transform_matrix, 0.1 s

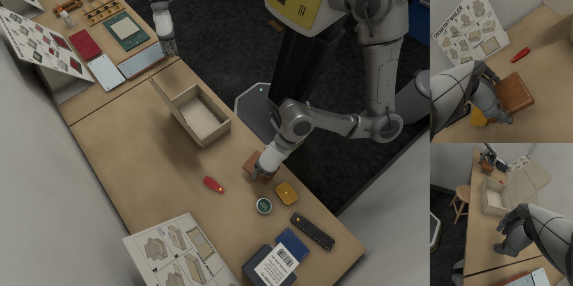R 472 -269 943, 0 0 -100, 53 85 0, 31, tips 15 27 134, 25 74 136, 7 74 135, -11 74 131. L 523 333 859, 2 0 -100, -98 -22 -2, 59, tips 10 2 134, 17 -97 138, 7 -48 68, -11 -47 60. Base. Camera 774 445 1654, -21 -34 -91, -78 62 -5
right matrix: -0.850 0.527 -0.001 0.472 0.527 0.850 0.001 -0.269 0.001 0.000 -1.000 0.943; gripper: 0.031; thumb: 0.015 0.027 0.134; index: 0.025 0.074 0.136; middle: 0.007 0.074 0.135; ring: -0.011 0.074 0.131
left matrix: 0.222 -0.975 0.016 0.523 -0.975 -0.222 0.001 0.333 0.002 -0.016 -1.000 0.859; gripper: 0.059; thumb: 0.010 0.002 0.134; index: 0.017 -0.097 0.138; middle: 0.007 -0.048 0.068; ring: -0.011 -0.047 0.060
base: 0.000 0.000 0.000

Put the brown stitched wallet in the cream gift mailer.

right matrix: -0.850 0.527 0.000 0.472 0.527 0.850 0.001 -0.269 0.001 0.001 -1.000 0.943; thumb: 0.014 0.027 0.134; index: 0.025 0.074 0.135
left matrix: 0.153 -0.988 0.015 0.524 -0.988 -0.153 0.000 0.326 0.002 -0.015 -1.000 0.879; gripper: 0.044; thumb: 0.011 -0.020 0.136; index: 0.017 -0.086 0.139; ring: -0.012 -0.047 0.060
